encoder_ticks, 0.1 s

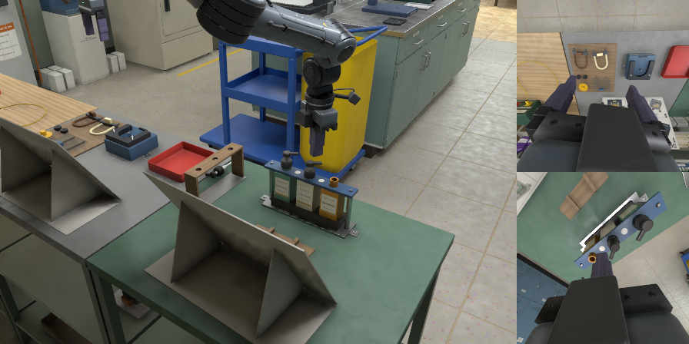R joints 12 62 -29 77 -69 -24 -79, 371 -527 221, 0 0 -100, 32 95 0, 0. L joints -1 80 -22 131 -79 -22 131, 264 381 358, 0 0 -100, 0 -100 0, 94. Torso joints 779. Base. Camera -417 -1161 782, 58 62 -53, 73 -69 -1
2185,2749,1720,2925,1264,1775,1154,0,2033,2963,1800,3540,1153,1792,3534,94,779,0,0,2048

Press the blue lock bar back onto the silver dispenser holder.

2223,2720,1703,2854,1274,1775,1103,0,2032,2963,1800,3540,1155,1793,3533,94,779,0,0,2048
